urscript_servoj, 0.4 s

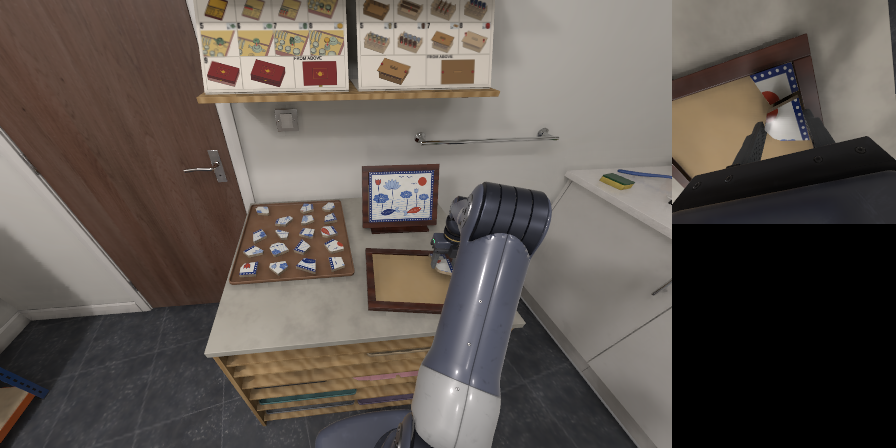R joints 29 50 67 0 64 -20, 540 -264 869, 0 0 -100, -15 -99 0, 55. Torso joints 455. Base. Camera 27 144 1492, 77 -7 -63, -10 -100 0
servoj([0.5020, 0.8684, 1.1610, -0.0041, 1.1092, -0.3496])
rq_move(128)
set_torso([0.455])
set_base([0.000, 0.000, 0.0000])

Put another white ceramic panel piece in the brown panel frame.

servoj([0.5002, 0.8719, 1.1604, -0.0043, 1.1063, -0.3478])
rq_move(152)
